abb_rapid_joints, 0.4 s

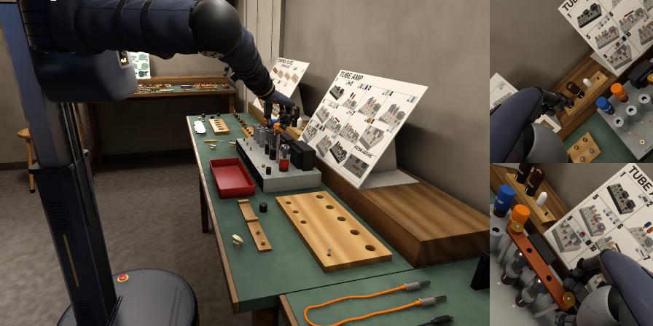R joints 89 22 -108 98 47 -45 64, 562 32 178, 8 5 -100, 82 57 9, 31, tips 15 23 125, 23 70 125, 7 69 125, -10 40 66, -21 39 59. L joints 33 74 -18 129 63 -84 43, 458 329 314, 0 0 -100, -100 0 0, 96, tips 15 12 123, 21 -106 124, 4 -106 125, -13 -107 122, -28 -104 102. Torso joints 790. Base. Camera 401 -915 450, 6 92 -38, 100 -6 0
T_ROB_R: MoveAbsJ [89.4,21.8,-108.4,98.0,46.9,-45.3,64.1], vmax, fine, tool0;
T_ROB_R: g_MoveTo 31.3;
T_ROB_R: Set_thumb [15.0,23.3,124.5];
T_ROB_R: Set_index [23.5,69.9,125.2];
T_ROB_R: Set_middle [6.6,69.3,124.9];
T_ROB_R: Set_ring [-9.8,40.3,65.9];
T_ROB_R: Set_little [-20.9,39.3,59.5];
T_ROB_L: MoveAbsJ [33.1,74.0,-18.3,129.4,63.5,-83.8,42.9], vmax, fine, tool0;
T_ROB_L: g_MoveTo 96.0;
T_ROB_L: Set_thumb [15.0,12.0,123.1];
T_ROB_L: Set_index [21.1,-105.7,124.2];
T_ROB_L: Set_middle [4.0,-106.2,125.3];
T_ROB_L: Set_ring [-12.6,-106.9,121.5];
T_ROB_L: Set_little [-28.2,-104.4,102.2];
Set_torso [790.3];
Set_base [0.0,0.0,0.0];

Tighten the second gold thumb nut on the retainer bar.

T_ROB_R: MoveAbsJ [95.2,22.3,-116.5,91.2,80.0,-23.7,20.0], vmax, fine, tool0;
T_ROB_R: g_MoveTo 31.7;
T_ROB_R: Set_thumb [14.9,23.4,124.4];
T_ROB_R: Set_middle [6.5,68.8,125.1];
T_ROB_R: Set_ring [-9.9,39.8,65.4];
T_ROB_R: Set_little [-21.4,39.2,58.8];
T_ROB_L: MoveAbsJ [33.2,73.9,-18.4,129.4,63.4,-83.9,43.0], vmax, fine, tool0;
